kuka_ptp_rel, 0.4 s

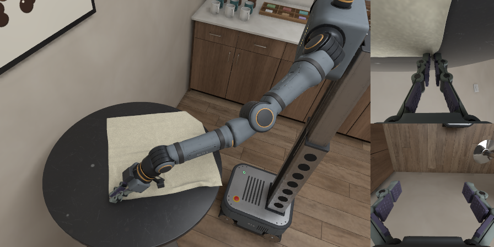R joints 3 143 112 142 -75 14, 402 -336 1417, 0 0 -100, 0 100 0, 106. L joints 36 51 31 48 -40 -12, 556 766 1101, 56 39 -73, -57 82 0, 7. Torso joints 942. Camera 223 1088 1908, 22 -65 -73, -93 -38 5

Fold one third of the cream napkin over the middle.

R: GRIP(106.0)
L: PTP_REL {A1 -1.10, A2 -0.12, A3 1.59, A4 -0.46, A5 -0.19, A6 1.61}
L: GRIP(4.4)
